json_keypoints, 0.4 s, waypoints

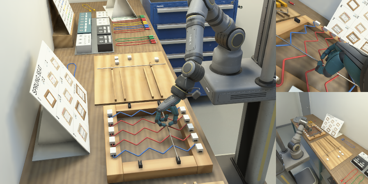R 417 389 47, -3 29 -95, 100 -3 -4, 2, tips 15 29 91, 15 50 92, 5 37 62. Base. Camera 621 1302 743, -10 -86 -51, -99 12 -2
{"arm": {"points": [420.9, 353.9, 161.7, 406.0, 389.6, 47.6, 428.0, 388.9, 46.6], "thumb": [14.8, 28.9, 90.7], "index": [15.4, 50.2, 91.8], "middle": [5.5, 36.9, 61.7]}, "base": [0.0, 0.0, 0.000]}

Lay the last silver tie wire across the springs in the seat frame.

{"arm": {"points": [430.8, 206.4, 199.9, 425.7, 239.5, 84.2, 446.2, 231.3, 83.0], "thumb": [14.7, 29.1, 90.2], "middle": [5.5, 36.9, 62.7]}}
